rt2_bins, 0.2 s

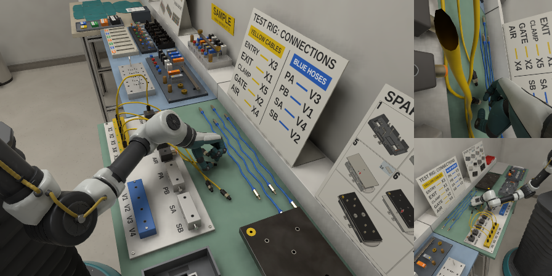R 419 -480 863, -13 -51 -85, 97 -24 0, 9, tips 17 30 106, 18 64 108, 6 44 73, -10 41 65, -21 39 59. Base. Camera -165 -668 1480, 72 27 -64, 35 -94 0

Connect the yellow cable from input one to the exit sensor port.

0 132 131 140 144 132 111 231 128 128 128 128 128 128 128 128 129 128 128 129 128 128 128 128 128 128
